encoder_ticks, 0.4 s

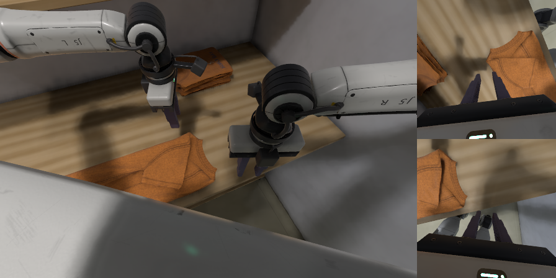R joints 98 20 -105 117 -89 76 -100, 336 -39 859, 0 0 -100, 27 -96 0, 34. L joints 89 48 -93 114 -97 85 -9, 438 195 880, 10 1 -99, -96 -25 -10, 35. Torso joints 332. Base. Head 14 57. Camera 137 17 1287, 52 13 -84, 25 -97 0
3162,2279,852,3379,1038,2907,908,34,3064,2593,992,3346,939,3020,1949,35,332,0,0,2048,2211,2700

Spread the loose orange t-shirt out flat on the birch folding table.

3155,2241,858,3361,1038,2909,886,34,3051,2576,996,3332,942,3031,2112,35,332,0,0,2048,2211,2699
